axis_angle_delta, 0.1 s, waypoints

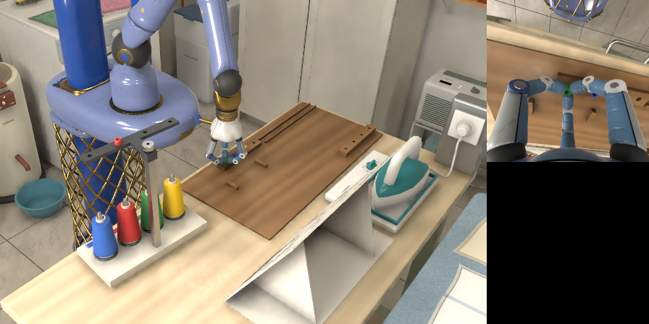R 393 20 27, 0 0 -100, 30 95 0, 10, tips 0 -14 132, 11 6 132, -11 6 132. Base. Camera 1142 -930 916, -47 65 -59, 79 61 4

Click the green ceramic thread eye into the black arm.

position: 0.0 0.0 1.6; gripper: 0.0; thumb: 0.0 0.5 -0.3; index: -0.9 -0.4 -0.6; middle: 0.9 -0.5 -0.6
base: 0.0 -0.1 0.0
